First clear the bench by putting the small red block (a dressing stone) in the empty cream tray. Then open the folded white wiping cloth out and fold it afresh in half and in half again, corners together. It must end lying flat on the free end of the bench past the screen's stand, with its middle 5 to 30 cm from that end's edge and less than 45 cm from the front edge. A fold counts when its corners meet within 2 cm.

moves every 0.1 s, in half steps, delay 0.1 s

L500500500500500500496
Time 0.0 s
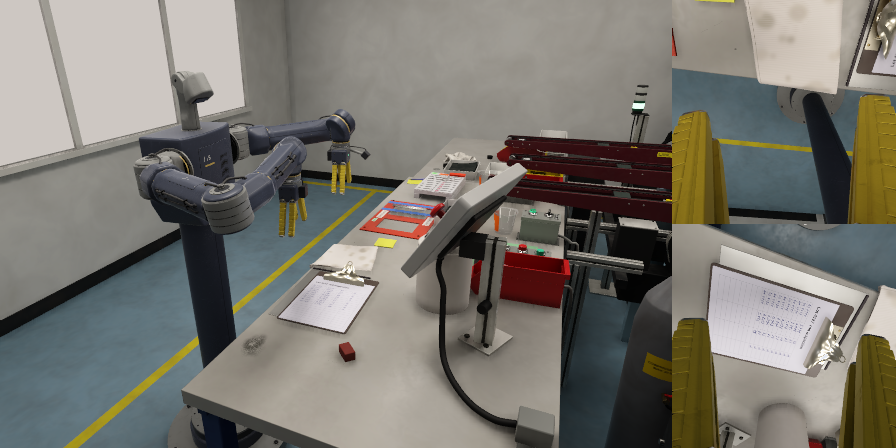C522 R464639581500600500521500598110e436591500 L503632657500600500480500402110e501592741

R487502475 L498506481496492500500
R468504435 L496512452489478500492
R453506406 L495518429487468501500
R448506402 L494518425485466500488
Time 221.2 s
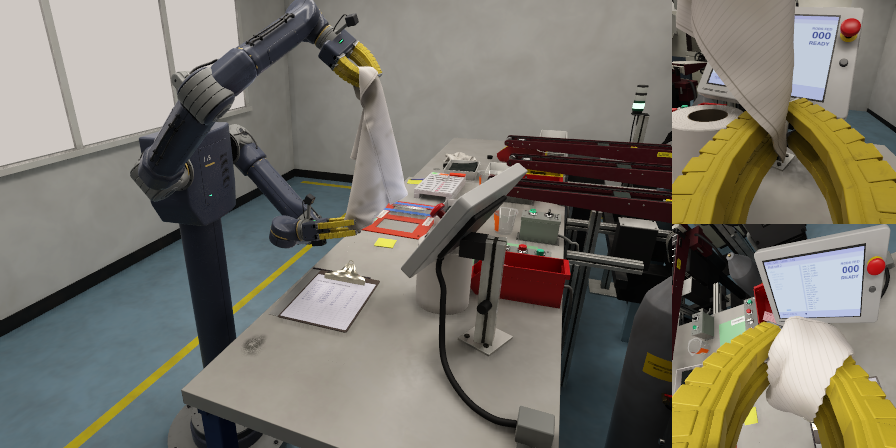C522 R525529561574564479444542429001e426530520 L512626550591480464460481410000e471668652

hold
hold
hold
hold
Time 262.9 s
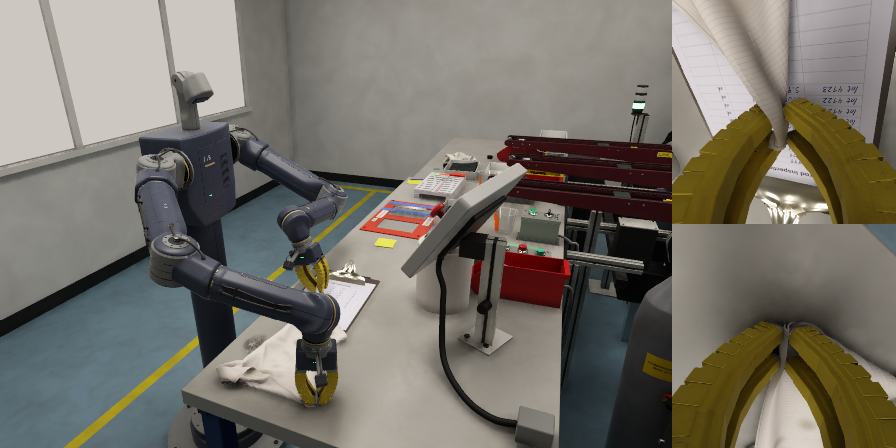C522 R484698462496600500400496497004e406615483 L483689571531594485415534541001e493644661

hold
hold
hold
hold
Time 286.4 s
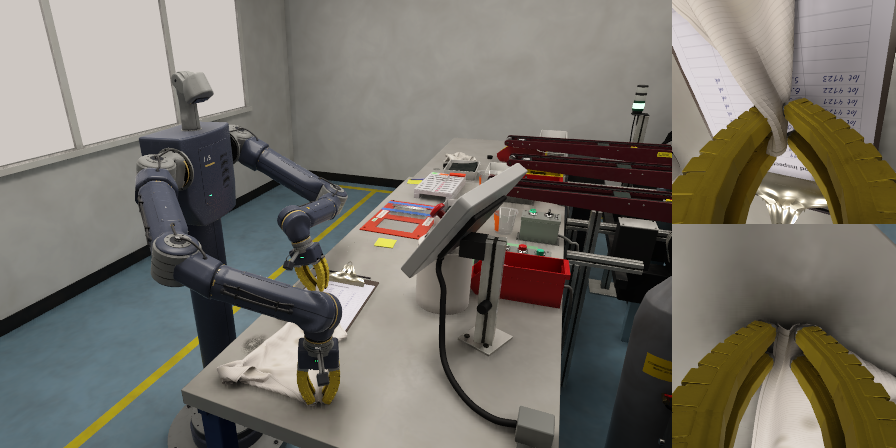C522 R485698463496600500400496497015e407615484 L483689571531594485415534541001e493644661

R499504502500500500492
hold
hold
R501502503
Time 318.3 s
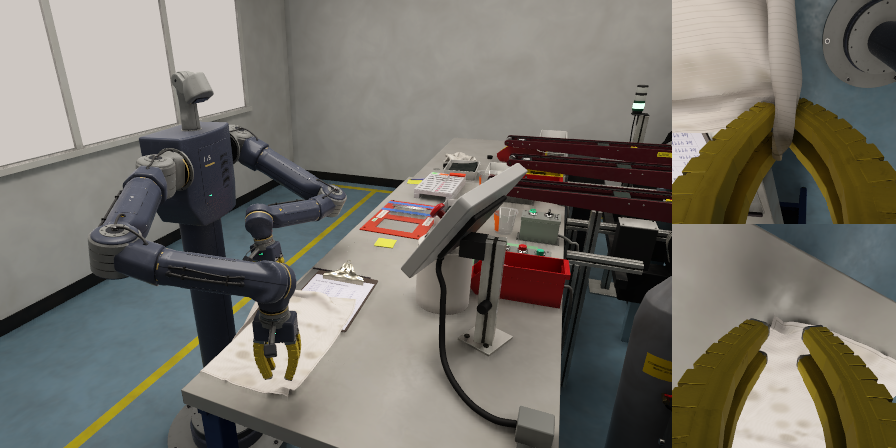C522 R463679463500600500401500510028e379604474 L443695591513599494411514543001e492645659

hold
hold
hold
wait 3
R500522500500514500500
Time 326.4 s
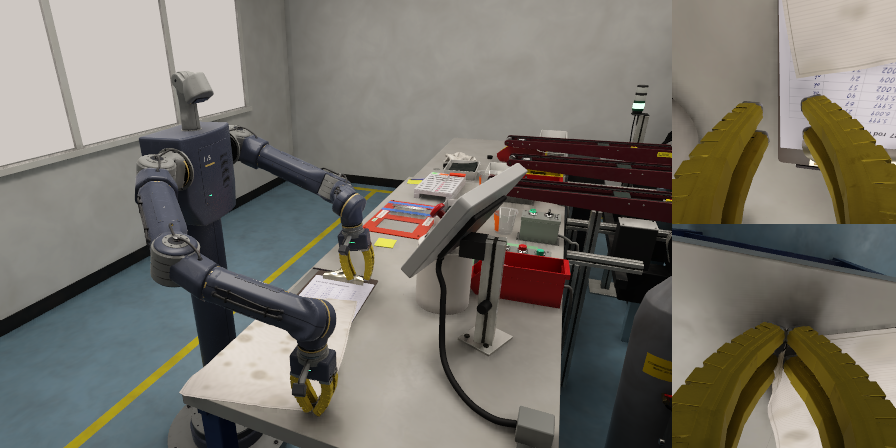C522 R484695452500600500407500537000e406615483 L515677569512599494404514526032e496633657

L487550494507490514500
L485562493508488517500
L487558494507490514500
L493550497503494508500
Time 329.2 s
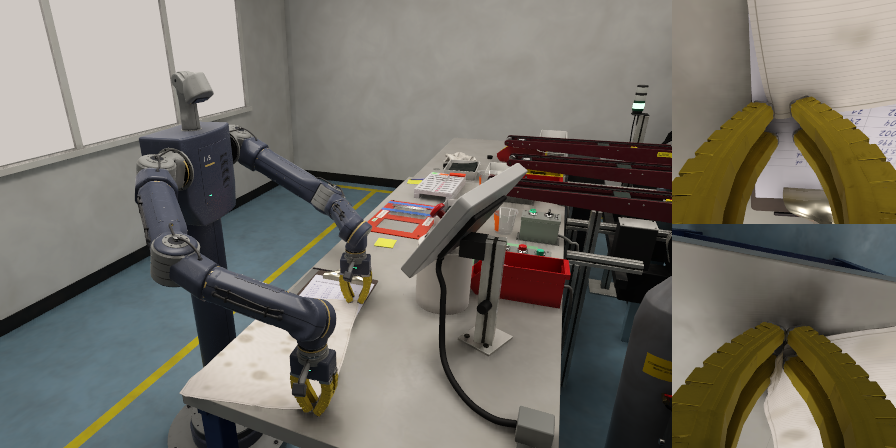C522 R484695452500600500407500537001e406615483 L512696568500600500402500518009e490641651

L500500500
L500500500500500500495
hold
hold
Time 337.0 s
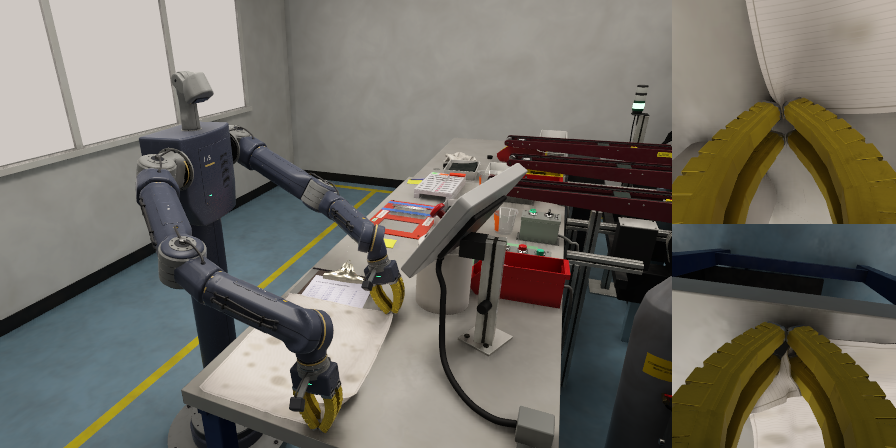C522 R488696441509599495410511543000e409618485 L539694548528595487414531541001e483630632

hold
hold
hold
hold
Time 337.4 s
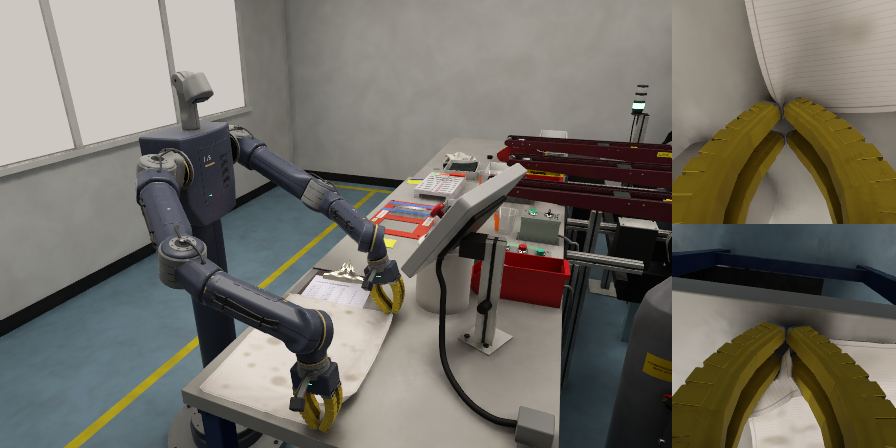C522 R488696441509599495410510543000e409618485 L539694548528595487414531541001e483630632

hold
hold
hold
R500500500
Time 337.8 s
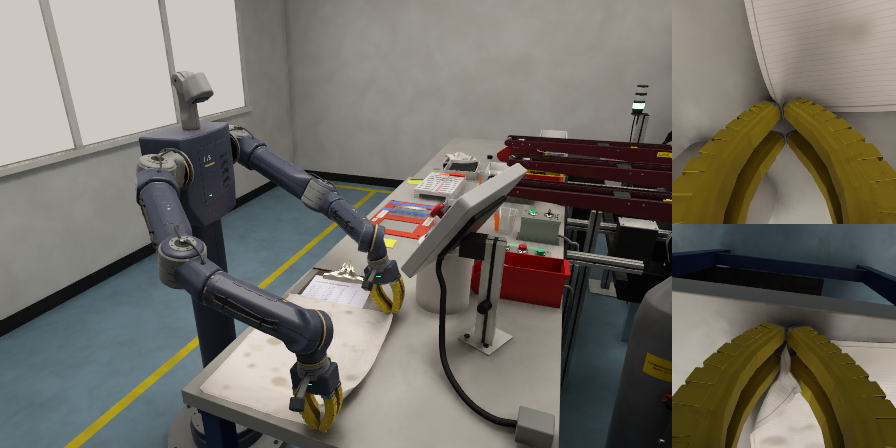C522 R488696441509599495410511543000e409618485 L539694548528595487414531541001e483630632

hold
hold
hold
hold
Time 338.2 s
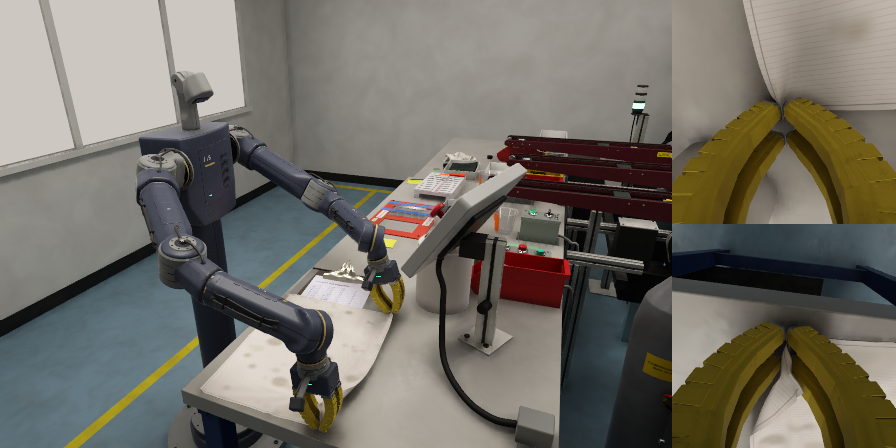C522 R488696441509599495410510543001e409618485 L539694548528595487414531541001e483630632

hold
hold
hold
hold
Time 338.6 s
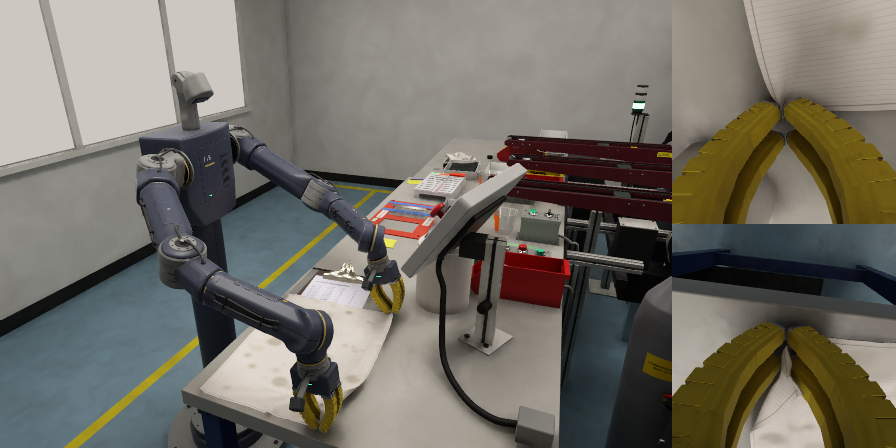C522 R488696441509599495410510543001e409618485 L539694548528595487414531541001e483630632

hold
hold
hold
hold
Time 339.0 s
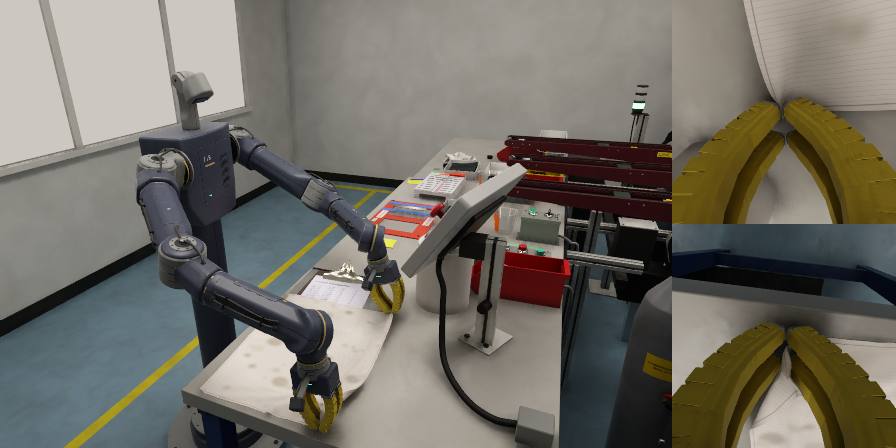C522 R488696441509599495410510543001e409618485 L539694548528595487414531541001e483630632

hold
hold
hold
hold
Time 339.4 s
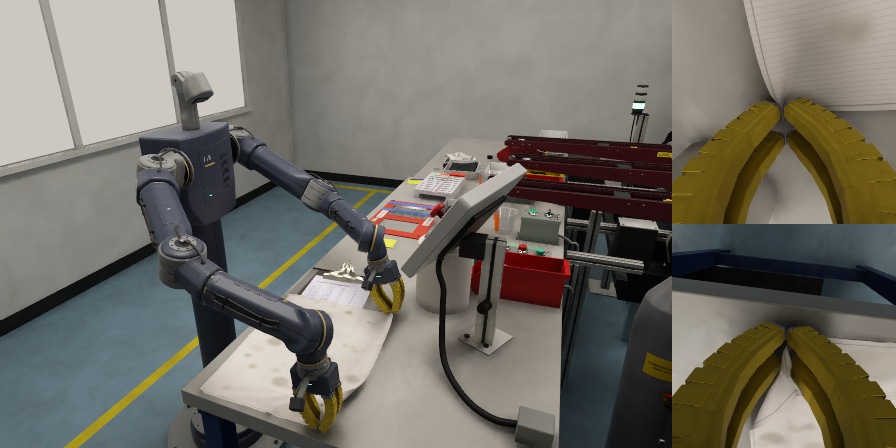C522 R488696441509599495410511543001e409618485 L539694548528595487414531541001e483630632

hold
hold
hold
hold
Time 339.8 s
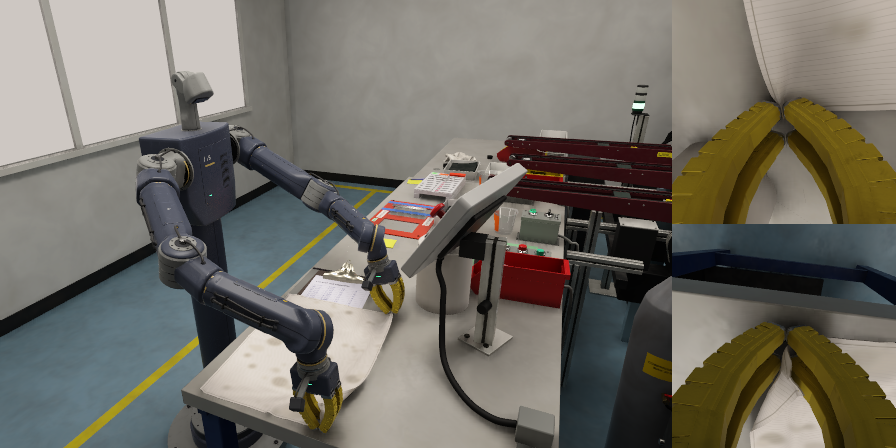C522 R488696441509599495410510543001e409618485 L539694548528595487414531541001e483630632

hold
hold
hold
hold
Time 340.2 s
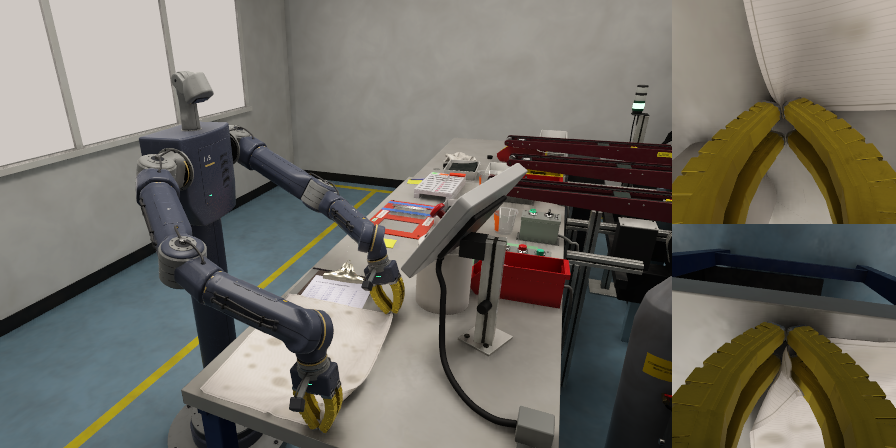C522 R488696441509599495410511543001e409618485 L539694548528595487414531541001e483630632

hold
hold
hold
hold
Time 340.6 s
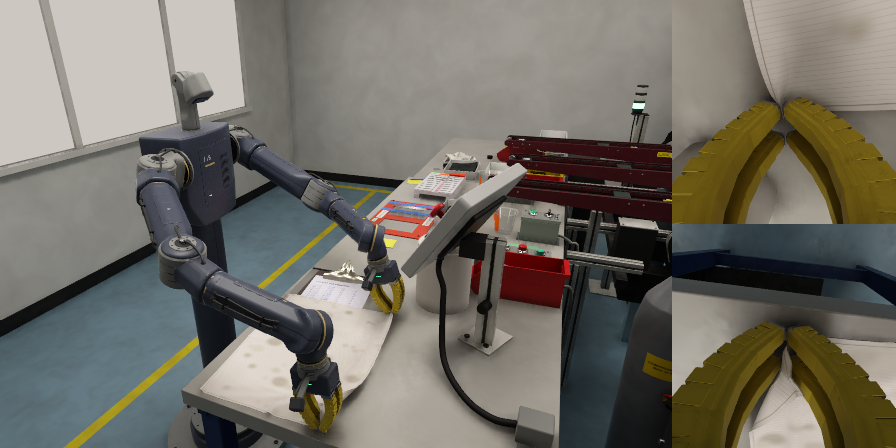C522 R488696441509599495410510543000e409618485 L539694548528595487414531541001e483630632

hold
R489478504499498497500 L487476505
R479454508496498494500 L474454510
R470442508495498491500 L465442515
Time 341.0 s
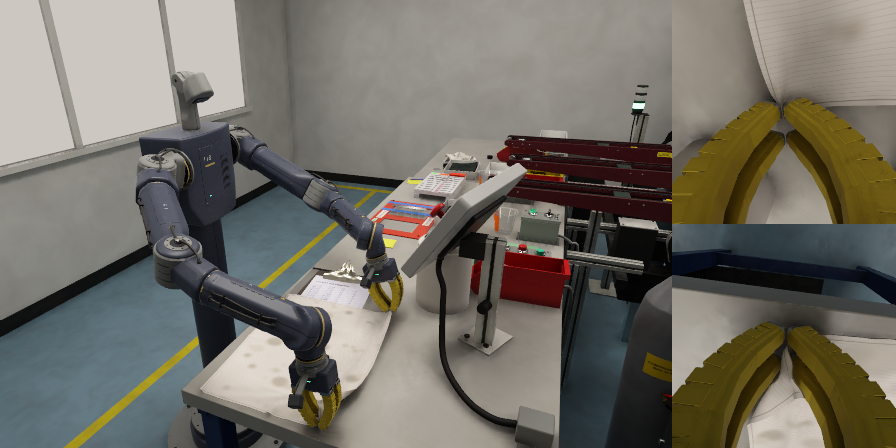C522 R487693441510599494410512542000e407617484 L538691549528595487414531541001e484631634

R469448510497498492500 L461446513
R463450514499498493500 L455448517500500500500
R455450517499498493500 L446448522
R447452520497498492500 L440450526500498500500
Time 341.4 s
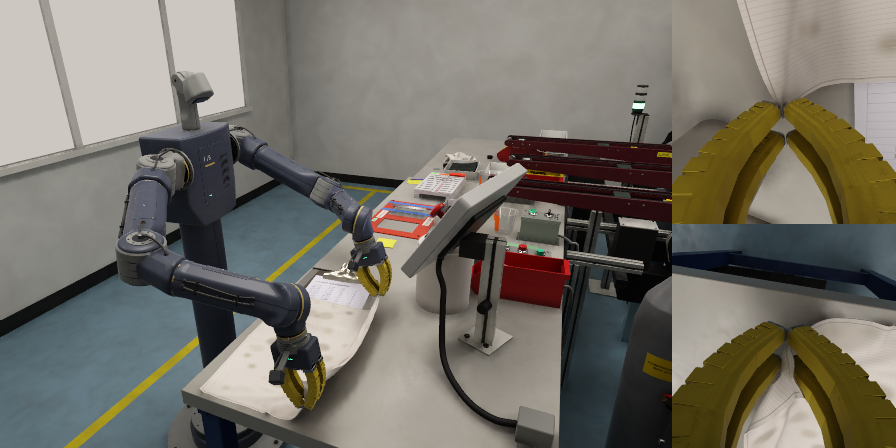C522 R479682444516598491411519541000e391610477 L528679552529595486414532541001e489632643

R444456521497498492500 L437454527501498498500
R444456523499498493500 L435454528
R444460523499498493500 L434458525500500500500
R442472522499498493500 L436470526500498500500
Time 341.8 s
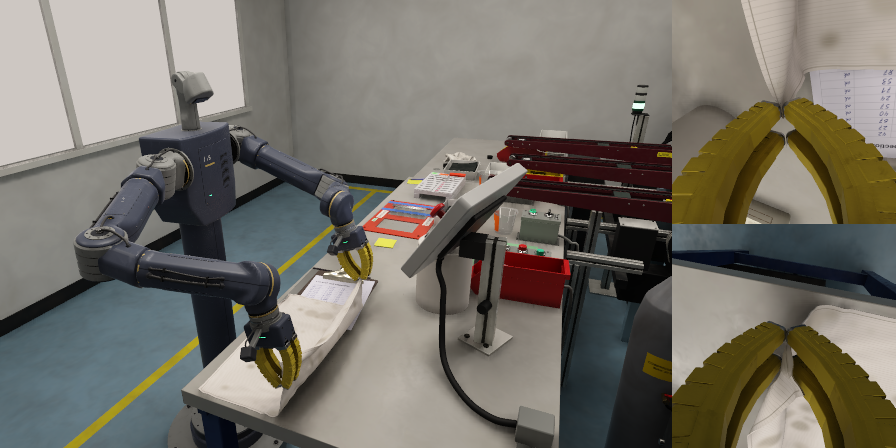C522 R467672449522597488411525539001e372605474 L515669558531594485415534540001e494632650

R442486522498498495500 L433484527500498500500
R442504522498498495500 L432504529
R441516524 L432518529501498503500
R438520525500500496500 L432524529
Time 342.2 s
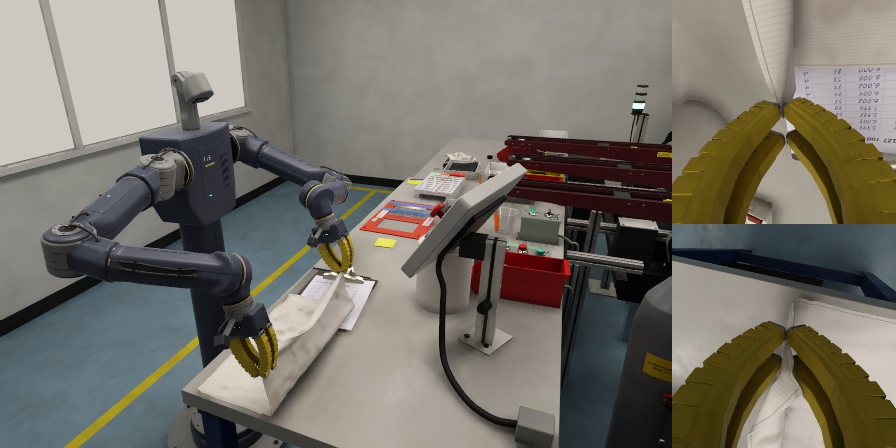C522 R455670454527595486412530537000e356602473 L501667564532593485415536538001e497630655

R438522525498498495500 L433526527
R438522525497498497500 L432526529
R444520523499498497500 L437524527501498503500
R467512514 L461514518
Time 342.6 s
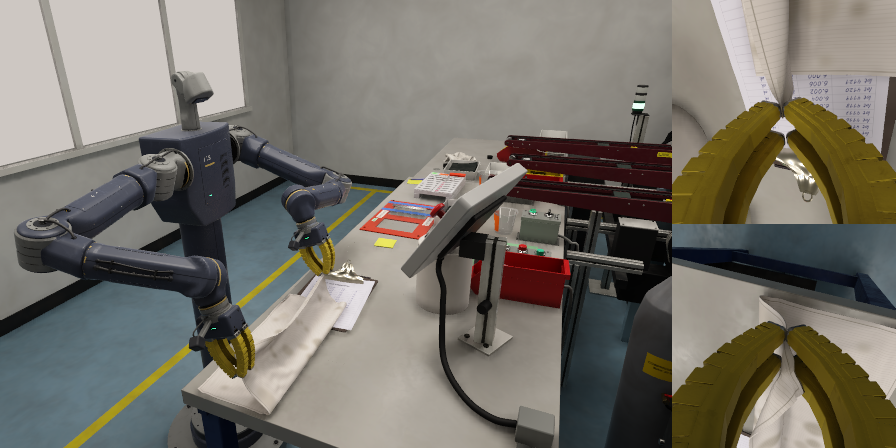C522 R441674459530594485413534536000e341600475 L486672570532594485414535538001e497632658

R489504506501500498500 L484506506
L498502499502500501500
hold
hold
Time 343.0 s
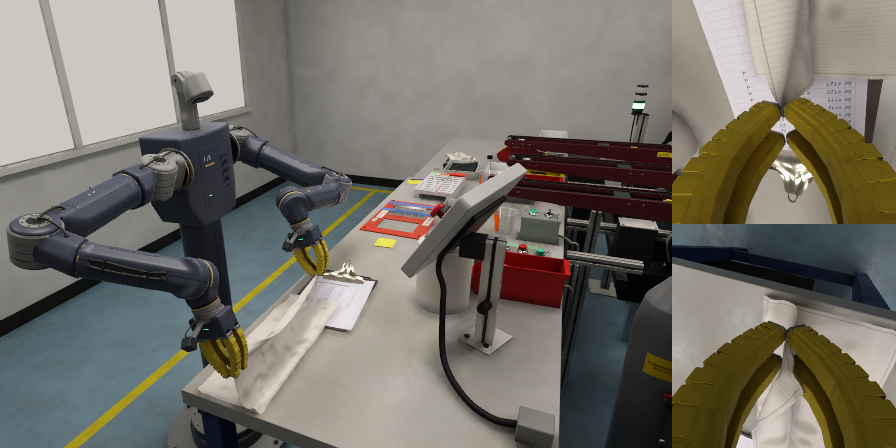C522 R438675460531594485413534536000e337598476 L483673571531594485414535537001e497631658

hold
hold
hold
hold
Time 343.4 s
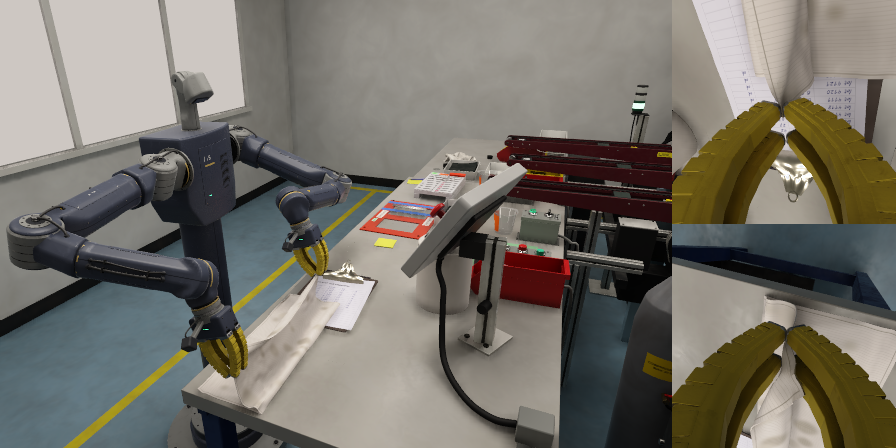C522 R439675460531594485413534536000e337598476 L483673571531594485414534537001e497631658

hold
hold
hold
hold
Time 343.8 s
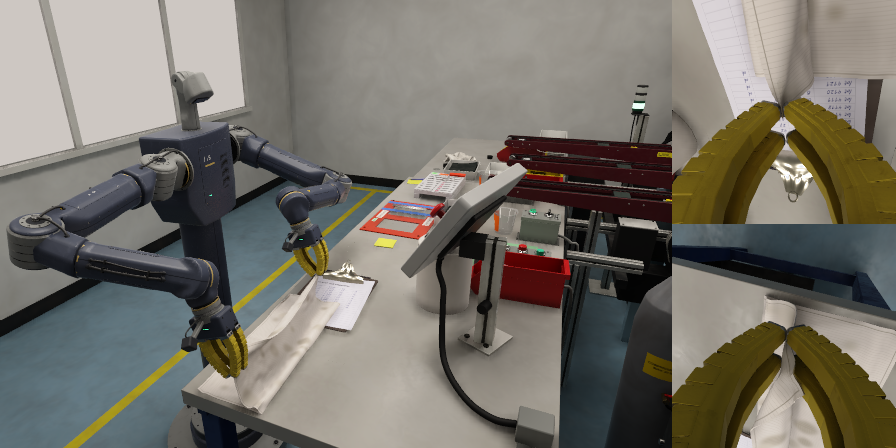C522 R439675460531594485413534536000e337598476 L483673571531594485414534537001e497631658

hold
hold
hold
hold
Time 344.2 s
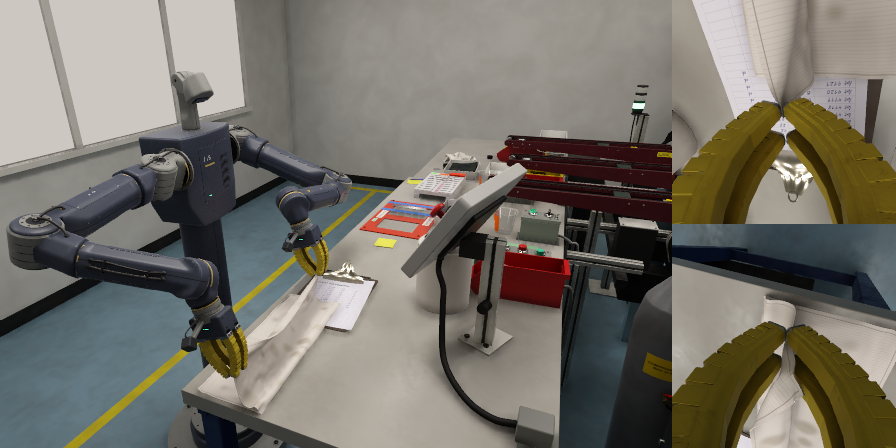C522 R439675460531594485413534536000e337598476 L483673571531594485414534537001e497631658

hold
hold
hold
hold
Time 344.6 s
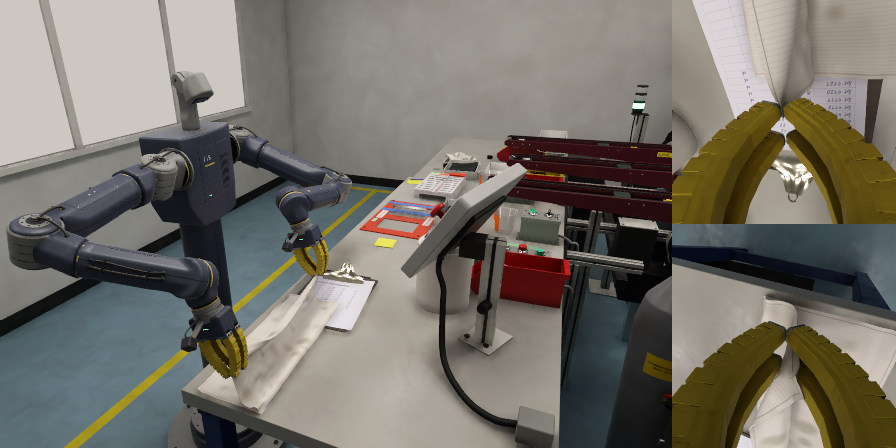C522 R438675460531594485413534536000e337598476 L483673571531594485414534537001e497631658

hold
hold
hold
hold
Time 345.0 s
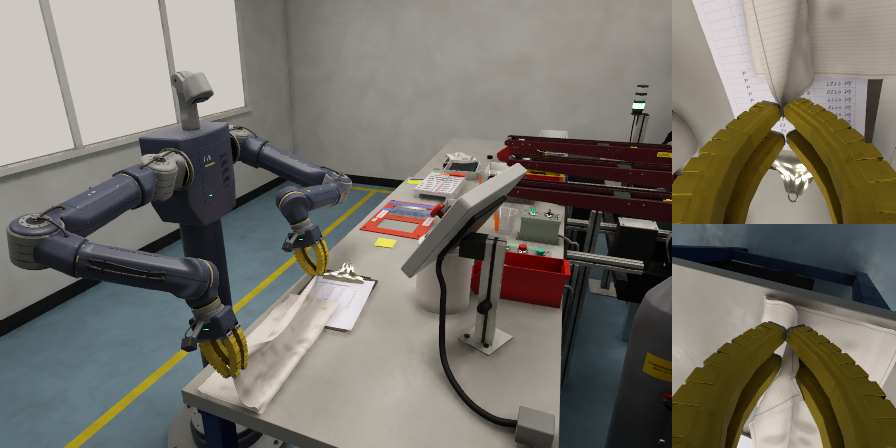C522 R439675460531594485413534536000e337598476 L483673571531594485414534537001e497631658

hold
hold
hold
hold
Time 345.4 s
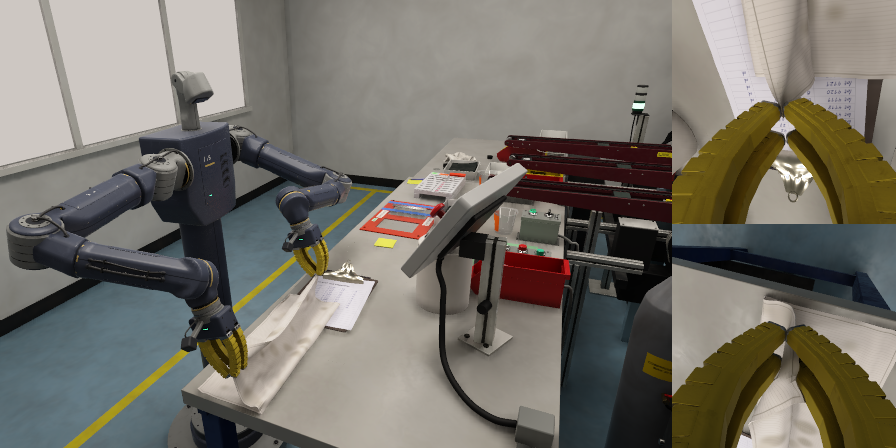C522 R438675460531594485413534536000e337598476 L483673571531594485414534537001e497631658

hold
hold
hold
hold
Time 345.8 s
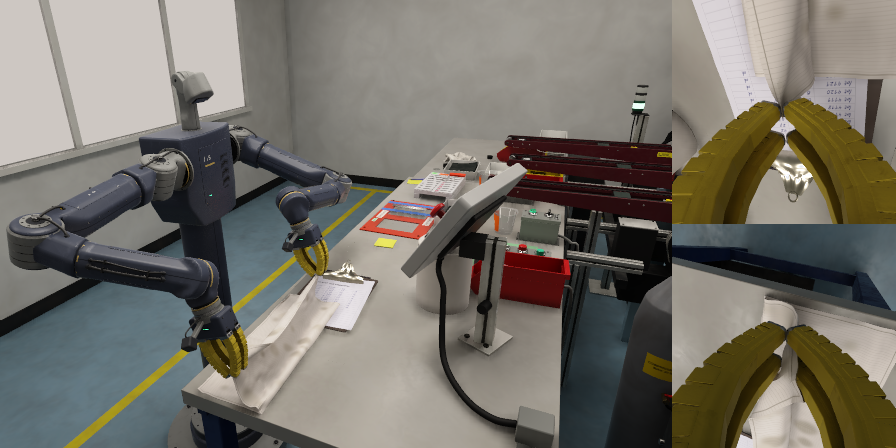C522 R439675460531594485413534536000e337598476 L483673571531594485414534537001e497631658

R500500500
hold
hold
hold
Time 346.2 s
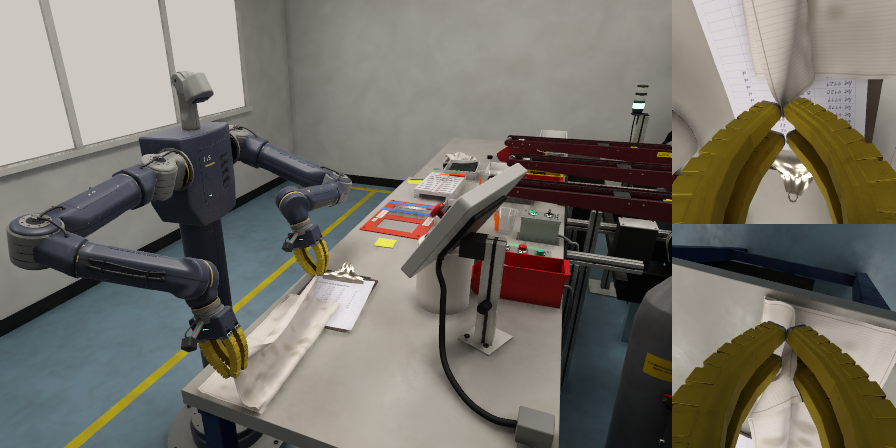C522 R439675460531594485413534536000e337598476 L483673571531594485414534537001e497631658

hold
hold
hold
hold
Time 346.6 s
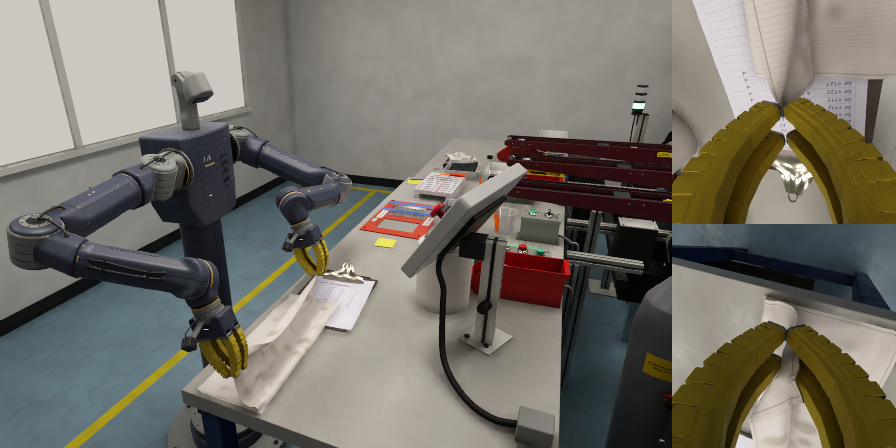C522 R439675460531594485413534536000e337598476 L483673571531594485414534537001e497631658

hold
hold
hold
hold
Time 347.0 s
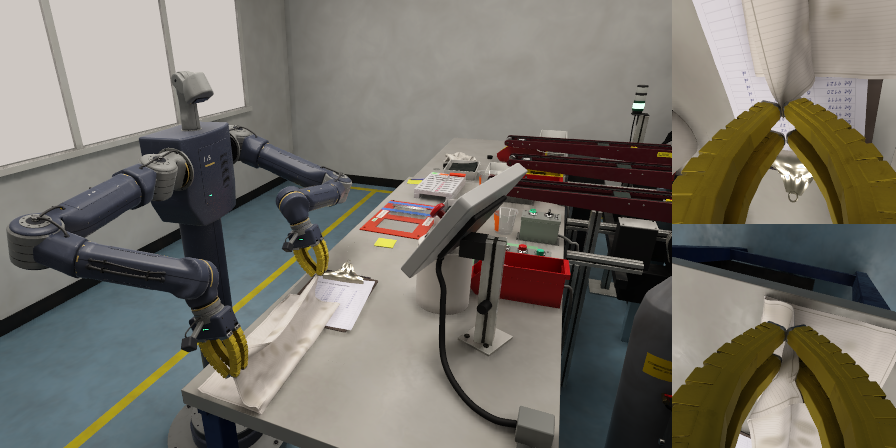C522 R439675460531594485413534536000e337598476 L483673571531594485414534537001e497631658

hold
hold
hold
hold
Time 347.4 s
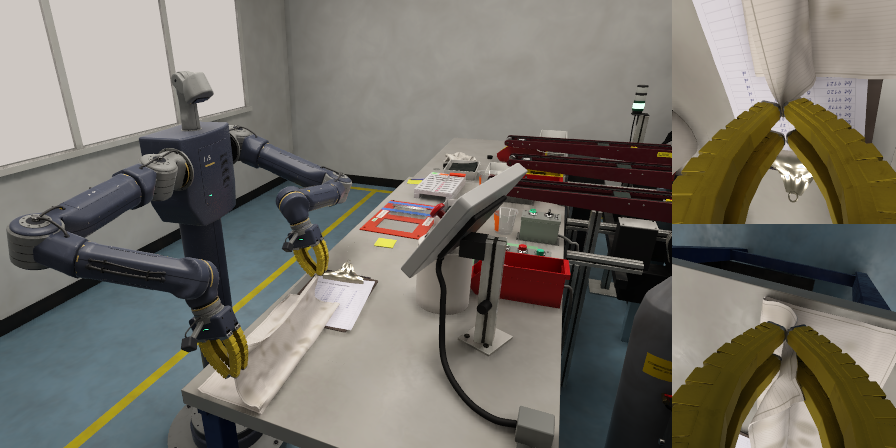C522 R439675460531594485413534536000e337598476 L483673571531594485414534537001e497631658

R479510503495500491500 L483510508496500489500e496516505
R460518510489500480500 L467518516489500480500
R451520517487500475500 L456522520487500475500
R455520517489500475500e435482523 L459524517489500475500
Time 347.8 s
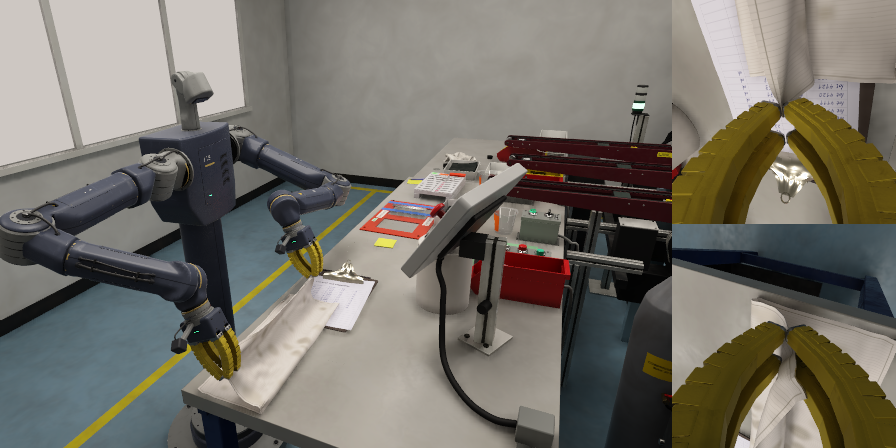C522 R433678461539590480417544534000e331596477 L478676573540590481418544535001e497634659

R458524514490500478500 L462526516491500481500
R463526514491500481500 L465528515492500483500
R468534512493500486500 L471534511495500487500
R474536510494498489500 L474536510496500489500e482536496
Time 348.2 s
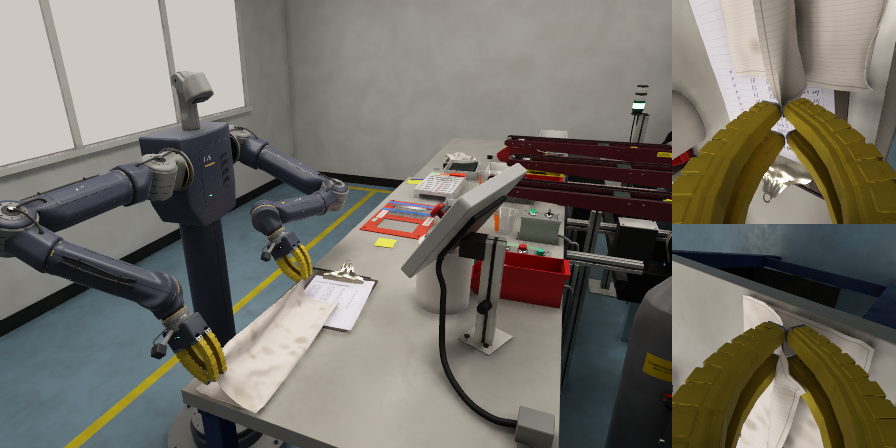C522 R425683465552581474425558530000e319593482 L470682576552581475425558532001e495638658

R474538510496498489500 L475536511496500489500e480538500
R476534509497500492500 L478536510495500491500e483532499
R487522505498500495500 L485522504
hold
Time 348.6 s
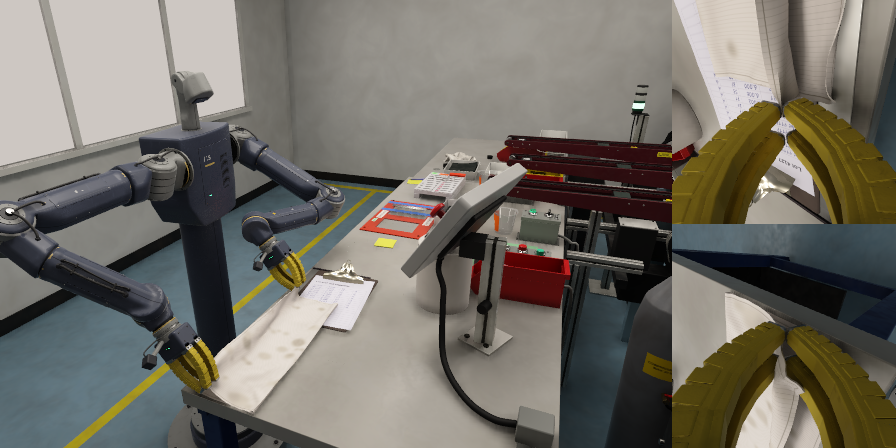C522 R420691467558577473428564528000e316594483 L465689578558577472429564530001e491645657

L500500500500500500500
hold
hold
R500502500
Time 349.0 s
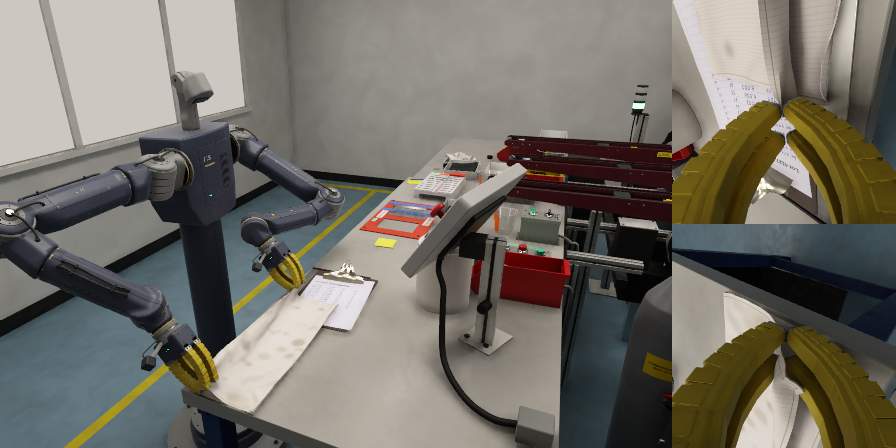C522 R420691467558576472429564528000e316594483 L465689578558577472429564530001e490646657

hold
hold
hold
hold
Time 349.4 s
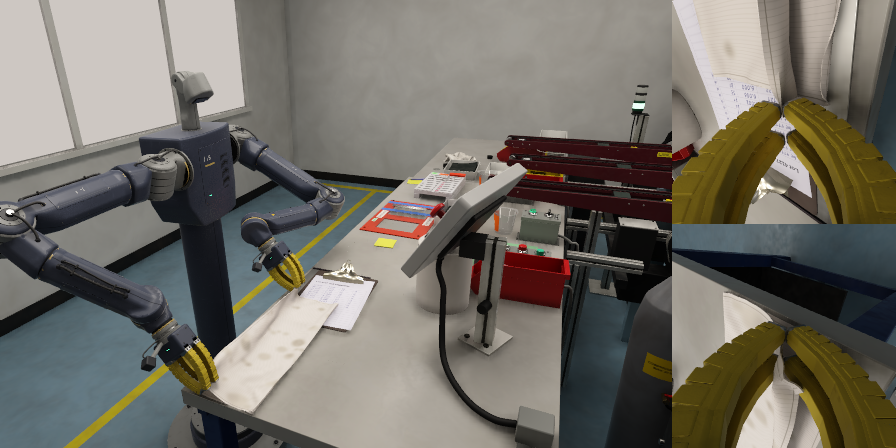C522 R419691466558576472429564528000e316594483 L465689578558577472429564530001e490646657

R500500500
hold
hold
hold
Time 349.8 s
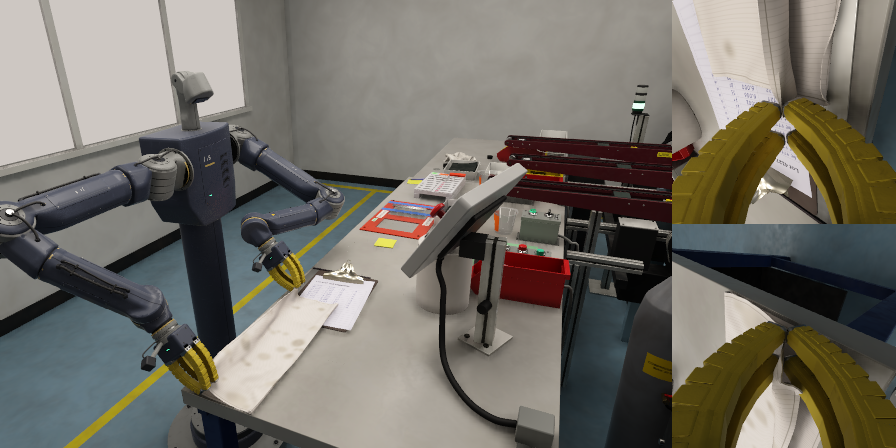C522 R419691467558576472429564528000e316594483 L465689578558577472429564530001e490646657

hold
hold
hold
hold
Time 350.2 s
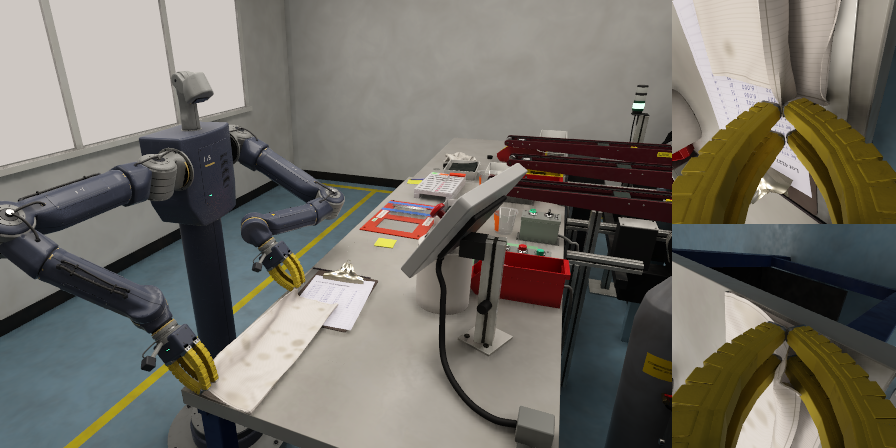C522 R419691467558576472429564528000e316594483 L465689578558577472429564530001e490646657

hold
hold
hold
hold
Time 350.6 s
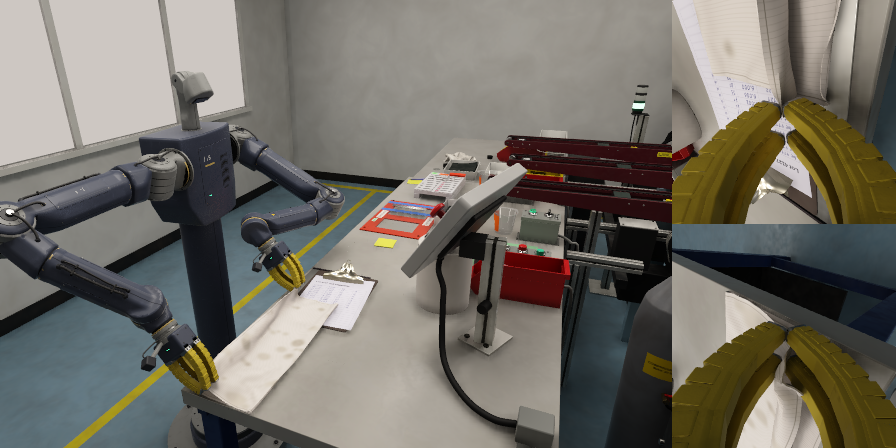C522 R419691467558576472429564528000e316594483 L465689578558577472429564530001e490646657

hold
hold
hold
hold
hold
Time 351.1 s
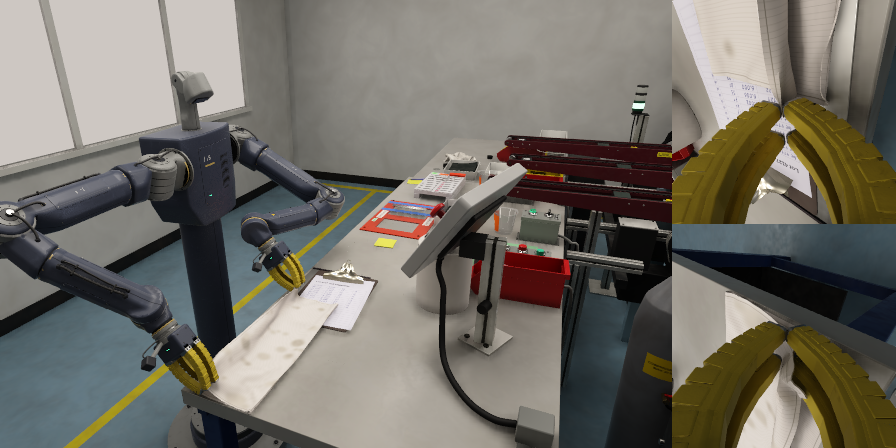C522 R419691467558576472429564528000e316594483 L465689578558577472429564530001e490646657

hold
hold
hold
hold
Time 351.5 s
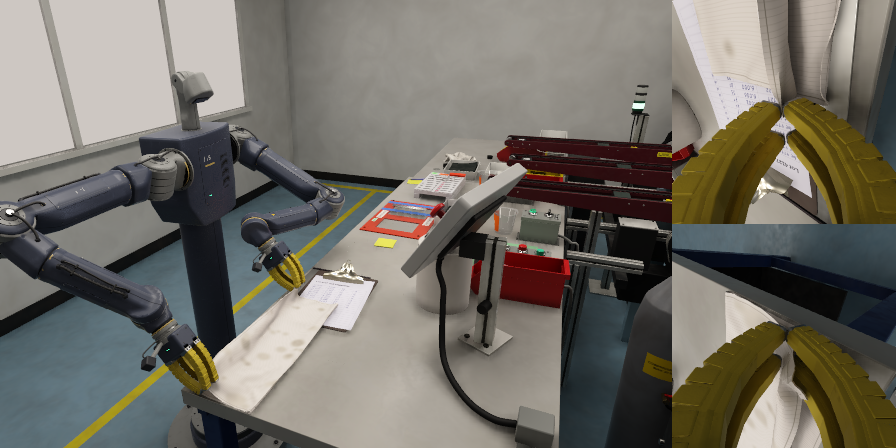C522 R419691466558576472429564528000e316594483 L465689578558577472429564530001e490646657

hold
hold
hold
hold
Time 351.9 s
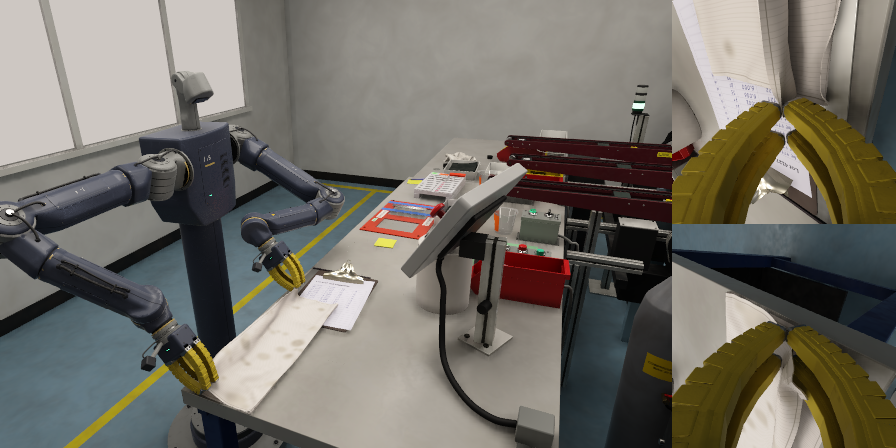C522 R419691466558576472429564528000e316594483 L465689578558577472429564530001e490646657

hold
hold
hold
hold
